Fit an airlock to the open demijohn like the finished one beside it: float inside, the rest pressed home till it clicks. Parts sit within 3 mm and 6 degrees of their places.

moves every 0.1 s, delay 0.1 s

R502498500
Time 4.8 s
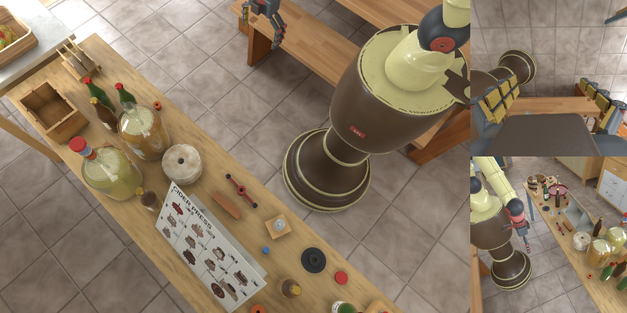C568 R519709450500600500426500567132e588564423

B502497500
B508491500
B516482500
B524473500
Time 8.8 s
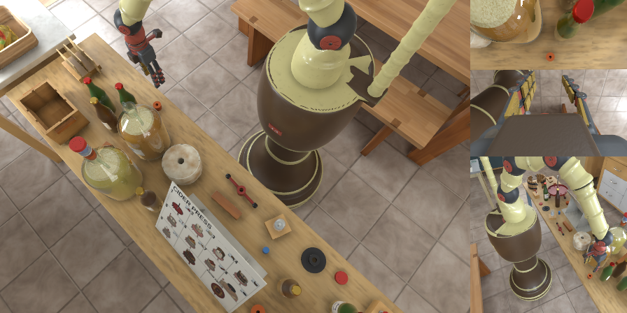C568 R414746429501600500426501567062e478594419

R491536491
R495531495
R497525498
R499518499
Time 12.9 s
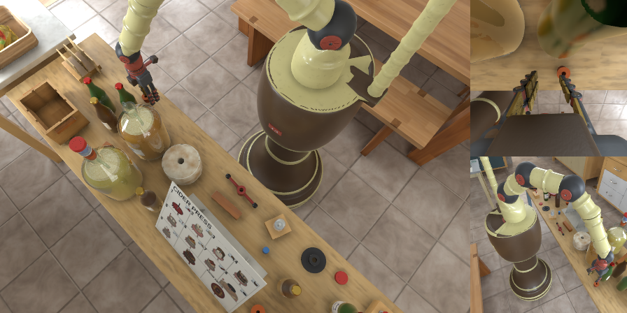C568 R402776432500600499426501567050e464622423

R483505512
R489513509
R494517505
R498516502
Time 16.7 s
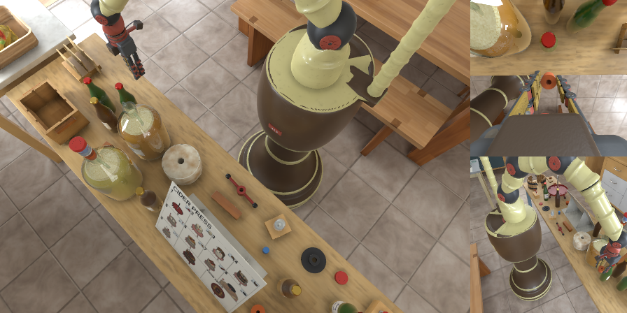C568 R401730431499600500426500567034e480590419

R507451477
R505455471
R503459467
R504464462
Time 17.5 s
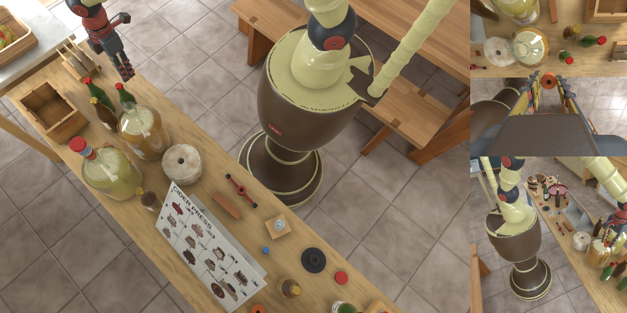C568 R405702402500600500426500567034e492574405

R505496457
R505501464
R505502470
R504501478
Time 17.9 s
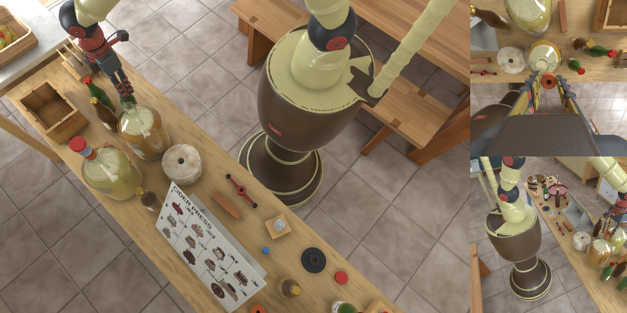C568 R406702387500600500426500567034e493574398

R504500485
hold
R502498498
hold
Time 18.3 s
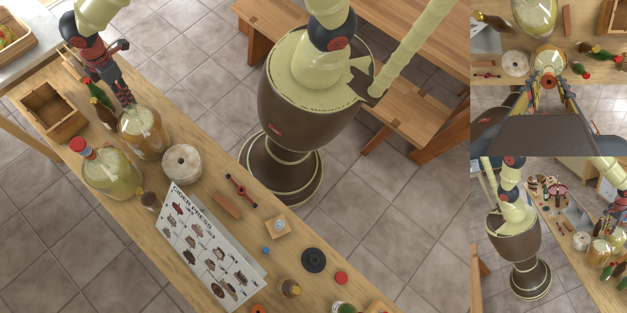C568 R406702383500600500426500567034e493574396

hold
hold
R502501500
R502504500
R501508500
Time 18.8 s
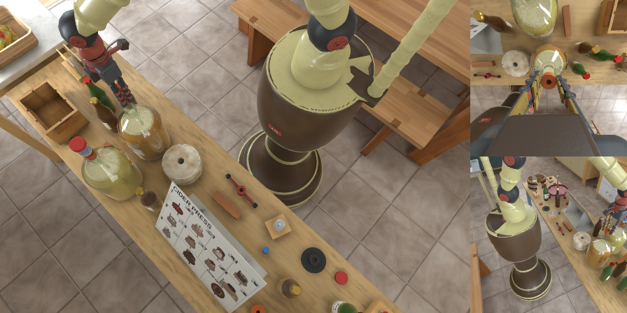C568 R406703383500600500426500567034e492575396

R500510500
R501512500
R501513501
R502513501
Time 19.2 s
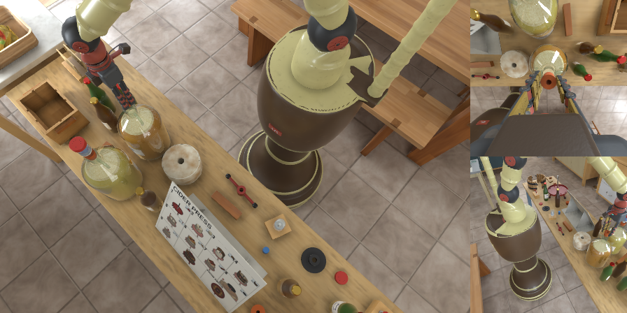C568 R406708383500600500426501567034e490577396

R502512500
R501509500
R501506500
R502503500
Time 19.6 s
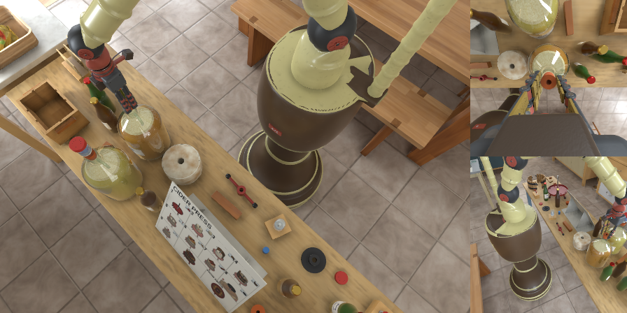C568 R406713383500600500426500567034e488579396

R502500500
hold
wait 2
R502499501
R502501501
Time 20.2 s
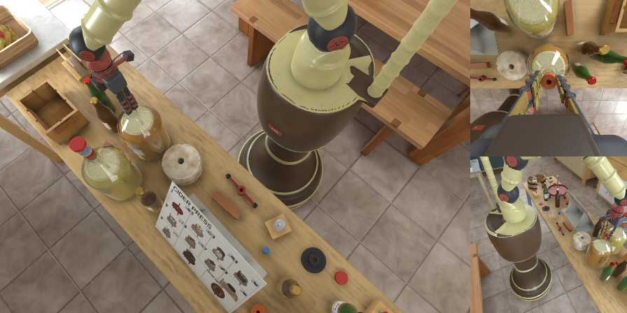C568 R406714383500600500426500567034e488580396

R502502501
R501503501
R501503501
R501503501
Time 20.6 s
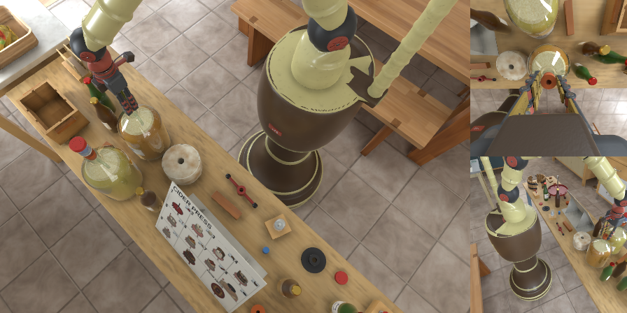C568 R406715383500600499426501567034e487580396

R501504501
R501505501
hold
R501506501
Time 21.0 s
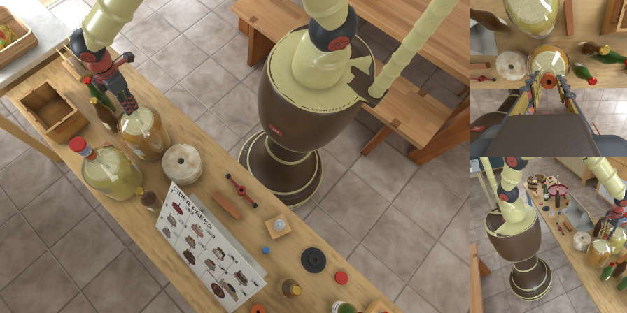C568 R406715383500600500426500567033e487581395

hold
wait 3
R501504500
R501503500
R501500501
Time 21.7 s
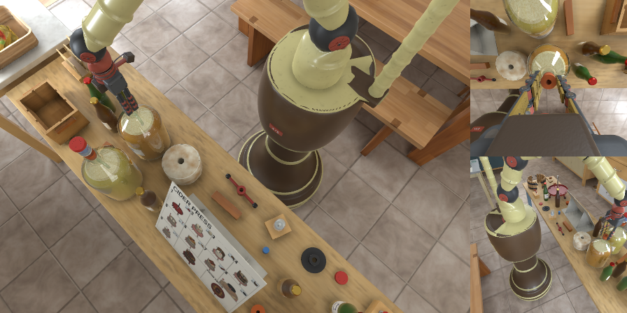C568 R406715383500600500426500568033e487581395

R501498501
R502496501
R502495501
hold
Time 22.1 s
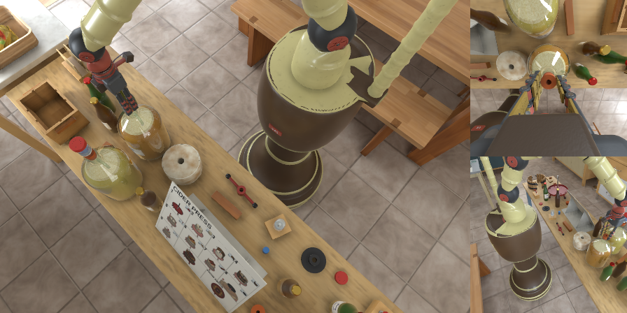C568 R406715383501600499426501567033e487580396

hold
hold
hold
R501495500
R501492500
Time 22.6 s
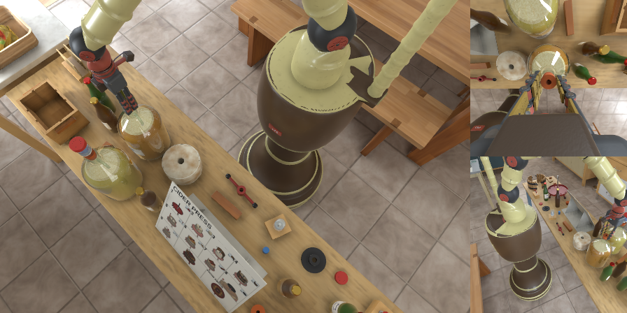C568 R406714383500600499426501567033e488580396

R501487500
R502485500
R502486499
R502489499
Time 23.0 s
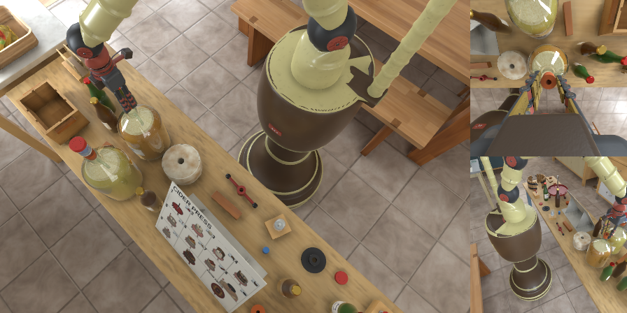C568 R406710383500600500426500567033e490577396

hold
hold
hold
hold
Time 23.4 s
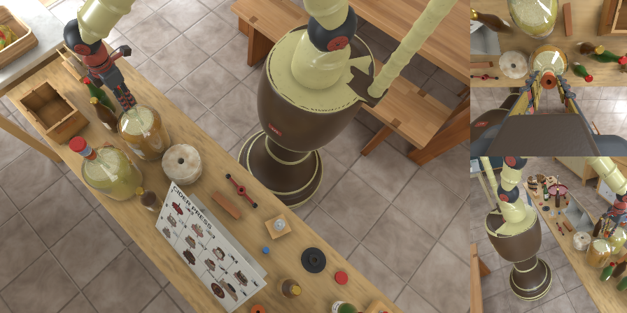C568 R406708383500600500426500567033e490577396

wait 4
R502498500
hold
hold
R502501500
R502504500
R502509500
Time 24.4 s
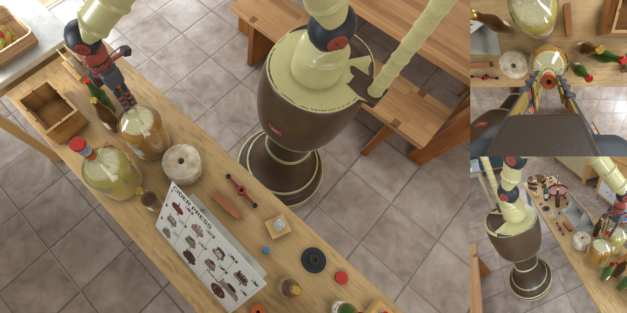C568 R406709383500600500426500567033e490578396

R502510500
R502509500
R502506500
R502505500
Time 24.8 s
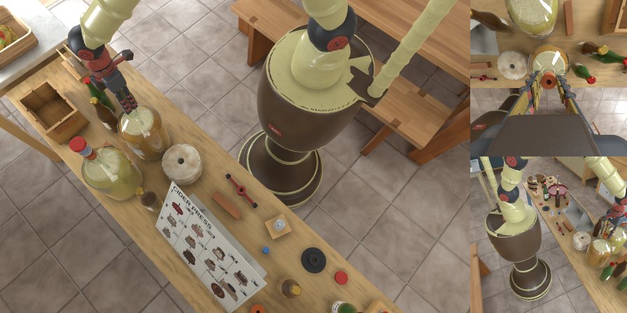C568 R406713383500600500426500567033e488579395

R502505500
R502504501
R502503501
R502505501
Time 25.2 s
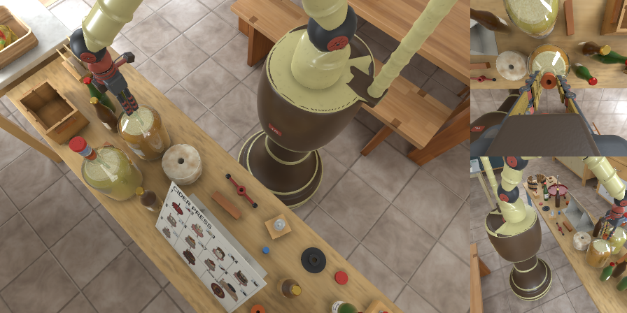C568 R406715383500600500426500567033e487580395

R502506500
R502507500
R502508500
hold
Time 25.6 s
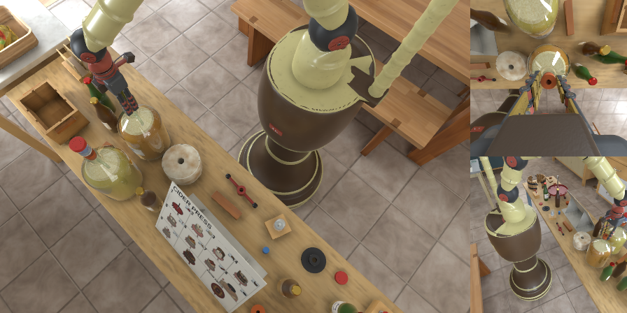C568 R406715383500600500426500567033e487581395

hold
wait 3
R502507501
R502505501
R502502501
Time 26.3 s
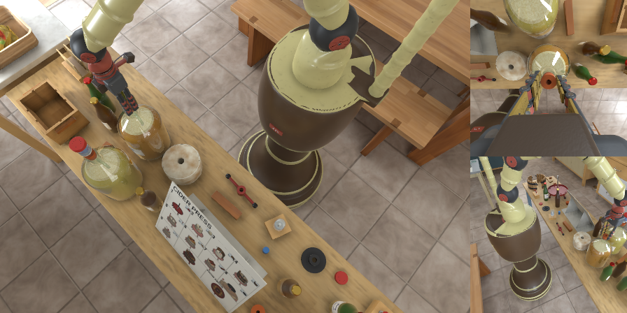C568 R406715383500600500426500567033e487581395

R502499501
R502496501
R503495501
hold
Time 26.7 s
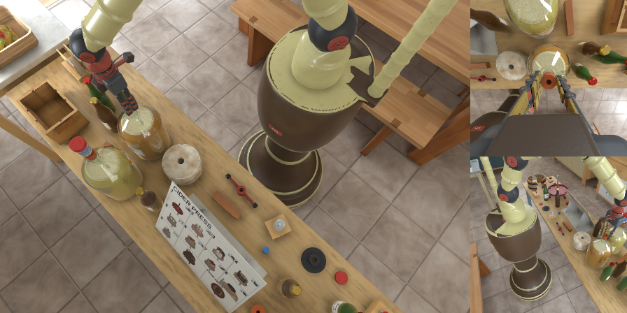C568 R406715383500600500426501567033e488580395

R503496500
hold
hold
hold
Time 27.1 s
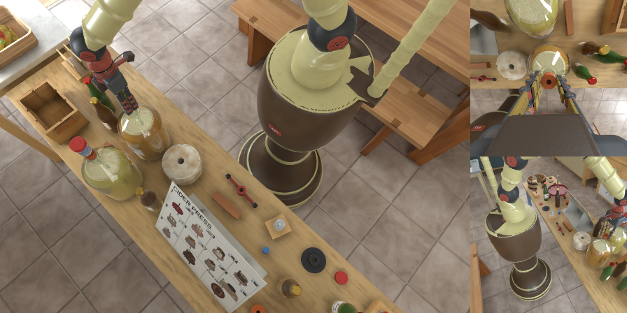C568 R406714383500600500426500567033e488580395

R501500500
R501502500500500500515
R501501500500500500508
hold
hold
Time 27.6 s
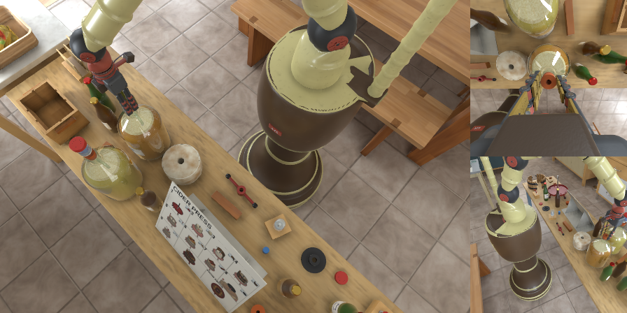C568 R406715383500600500426501567034e487580395

hold
hold
hold
hold
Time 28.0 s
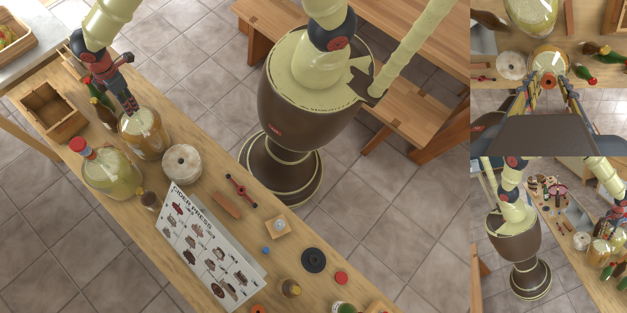C568 R406715383500600500426500567042e487580395

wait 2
R502496500
R502495500500500500460
R501495500500500501460
R501497500500500500460
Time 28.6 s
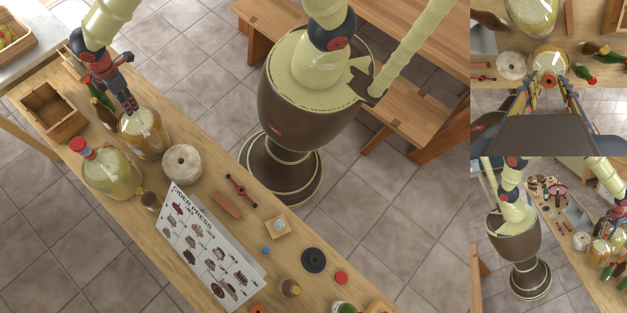C568 R406714383500600500426500567042e488580395

hold
hold
R502498501500500501461
hold
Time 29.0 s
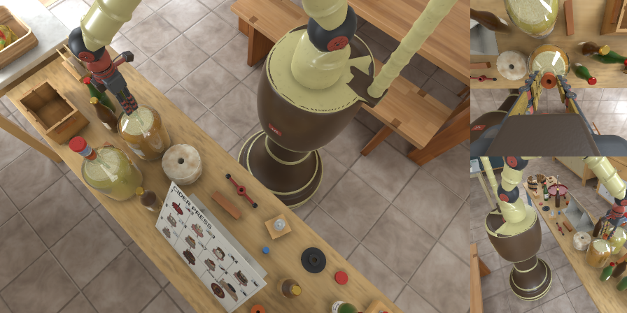C568 R406714383500600500426500567034e488580395

hold
hold
hold
hold
hold
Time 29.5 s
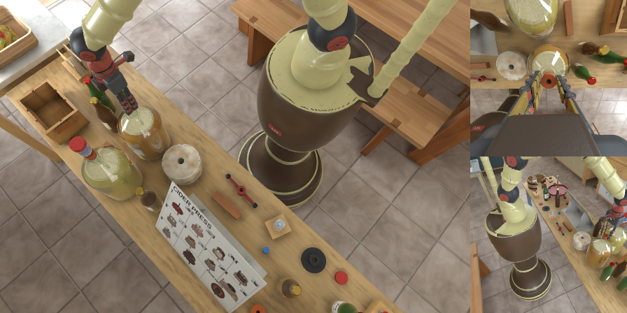C568 R406714383500600500426500567034e488579395

R501499500
R501500500
R501502500
R501504500
R501506500
R501507501
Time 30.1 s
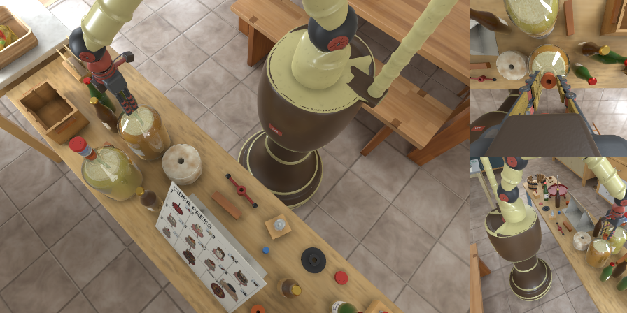C568 R406715383500600500426500567034e487580395

R501509501
R501510501
hold
hold
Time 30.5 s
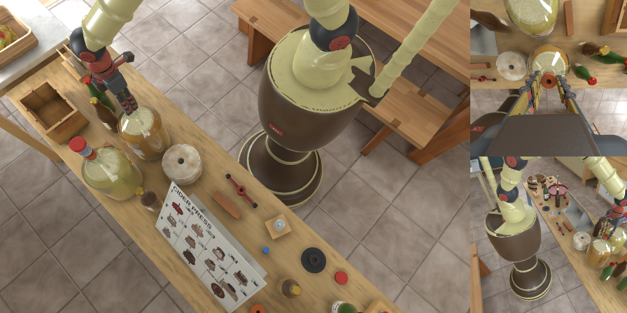C568 R406715383500600500426500567034e487581395

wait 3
R501508501
R501506501
R501503501
R501499501500500500500
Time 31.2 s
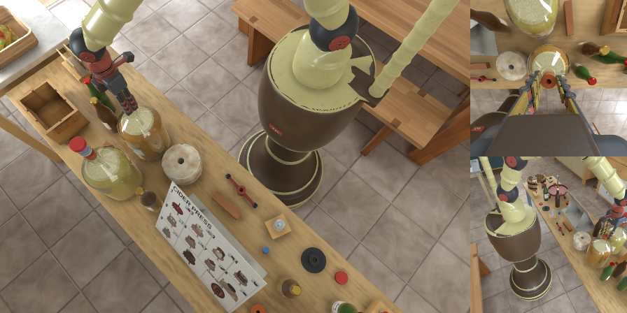C568 R406715383500600500426500567034e487581395

R501497501
R501496501
hold
hold
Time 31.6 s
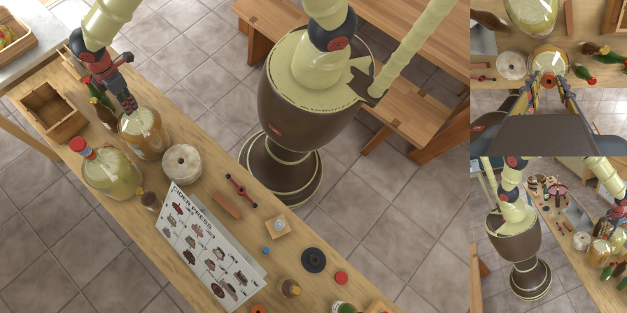C568 R406715383500600500426500567034e488580395

R500495501
hold
hold
R500495501500500500515
R500495501500500500514
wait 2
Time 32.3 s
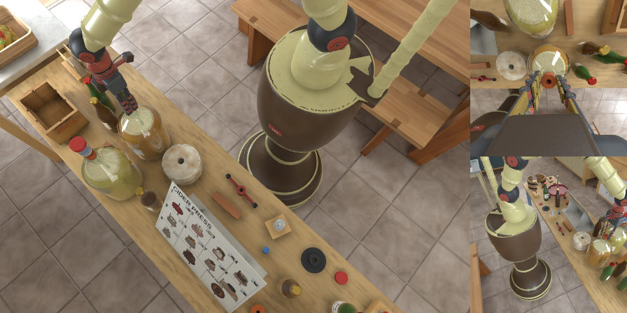C568 R406714383500600500426500567037e488580395

hold
hold
R502499499
hold
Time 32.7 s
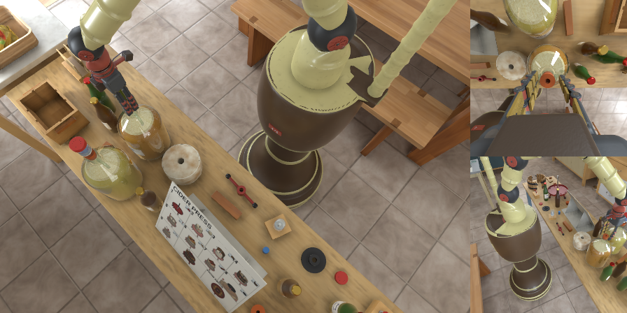C568 R405714383500600500426500567048e488580395

hold
hold
R502493501500500500514
R502487500
R504480499
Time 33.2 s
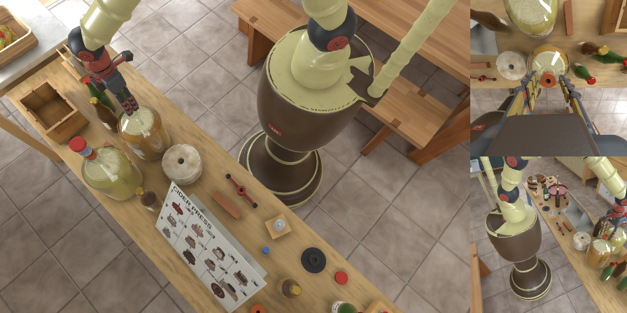C568 R406713383500600500426500567048e489579396

R509477496
R518476491
R528480485
R538487479
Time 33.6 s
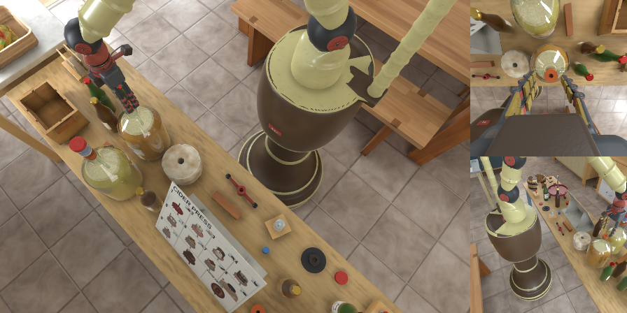C568 R410704380500600500426500567062e496572395

R544493476
R547499474
R546502474
R546504474
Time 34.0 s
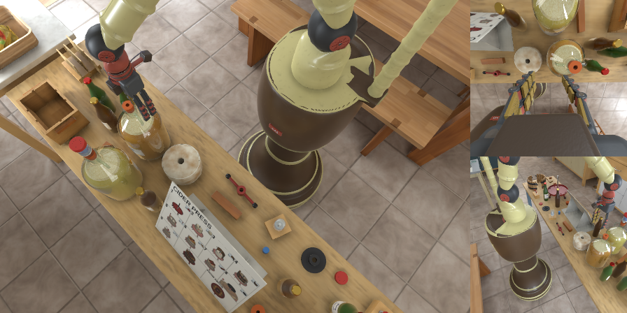C568 R427703370500600500426500567062e507566391

R546505475
R547504474
R547505474
R547505473
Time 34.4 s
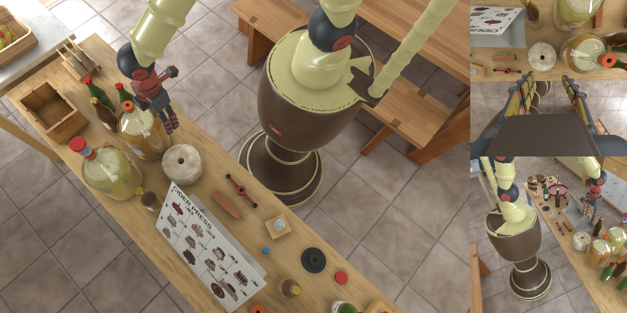C568 R445705360500600500426500567062e517563387

R546506473
R544506472
R542507472
R542509472
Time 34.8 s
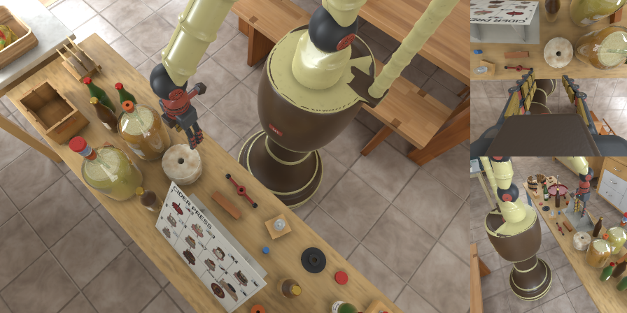C568 R463708348500600501426499567062e525561383

R543512473
R541512472
R541513472
R541514471
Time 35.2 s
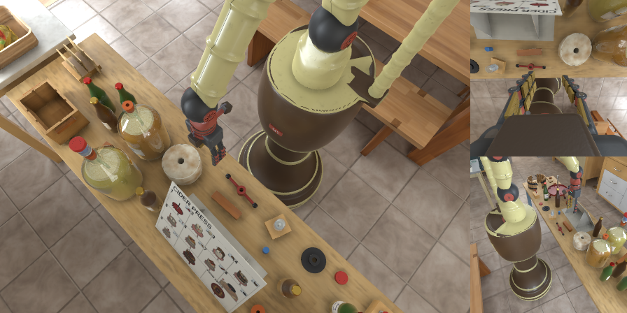C568 R480713336500600501426499568062e530562377

R542515471
R541515471
R540516471
R538518471
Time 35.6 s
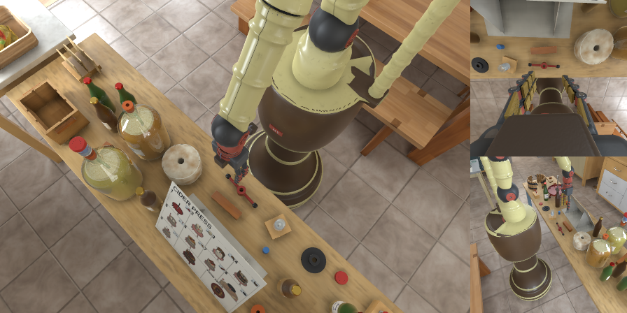C568 R497720324499600501426499567062e534564368

R538518471
R538517472
R538516471
R537517471
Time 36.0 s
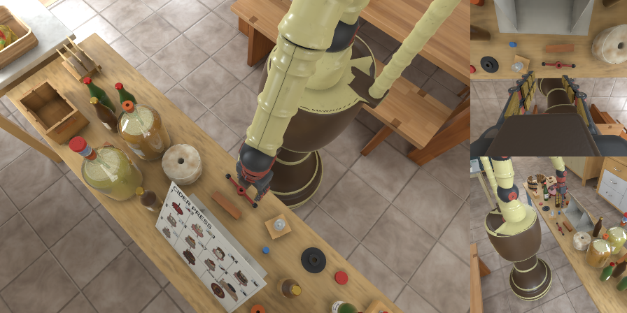C568 R512728312499600501426499567062e538569358

R537519471
R535523472
R533527475
R527530480
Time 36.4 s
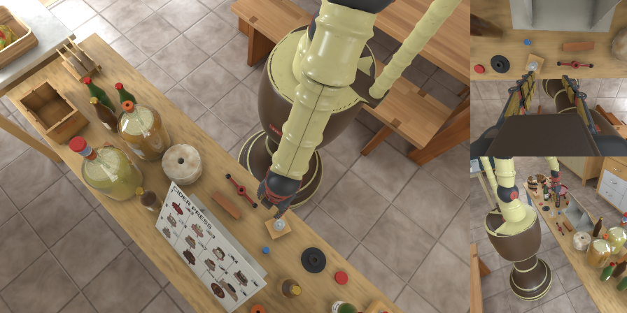C568 R527736300499600501426499567062e544576346

R521529483
R515527488
R510523492
R506518496
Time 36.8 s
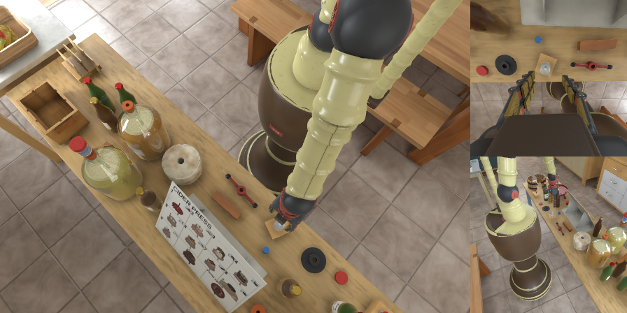C568 R535749293500600501426499567062e546585336

R504512497
R502506499
hold
hold
